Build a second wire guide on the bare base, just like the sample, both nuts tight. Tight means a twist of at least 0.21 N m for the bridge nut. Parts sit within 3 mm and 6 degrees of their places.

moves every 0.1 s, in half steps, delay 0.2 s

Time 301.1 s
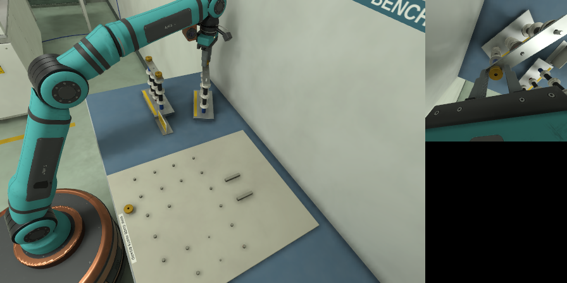C549 R506628468500600501474501404034

R498496496498502500500
R498496496498542500500
R498496496498584500500
R498496496498616500500
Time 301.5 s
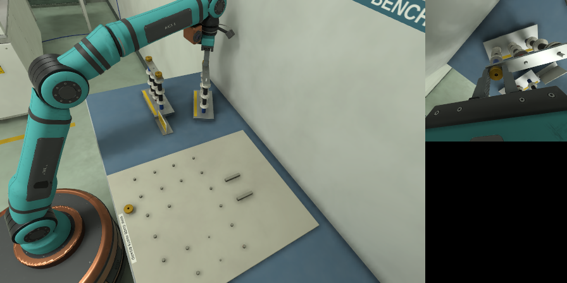C549 R506628469500600501497501400025

R497496496498632500500
R497496499498638501500
R499496498498640501500
R499496499499638501500
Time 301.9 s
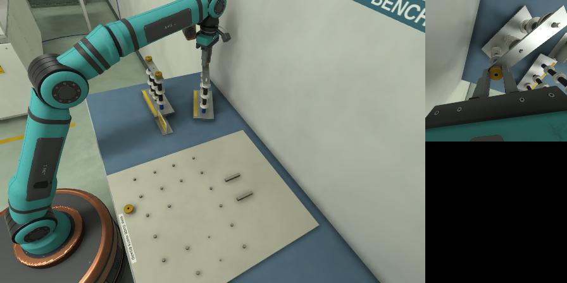C549 R506628468500600501448500415025

R498496499500638500500
R499496497500638500500
R499496498500638500500
R500496498500638500500
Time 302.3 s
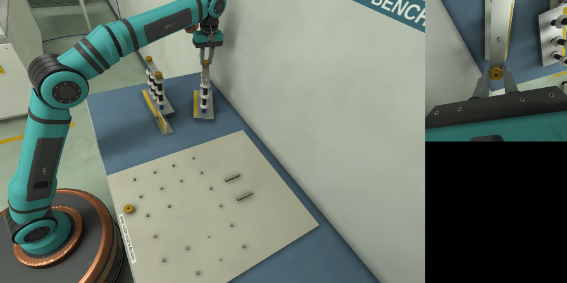C549 R506628468500600500403500475025

R500496498500630500500
R499496498500596500500
hold
hold
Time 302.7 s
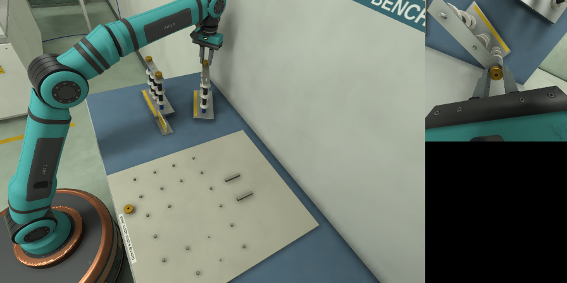C549 R506628468500600500412500548025

R502496499
hold
hold
R499498499
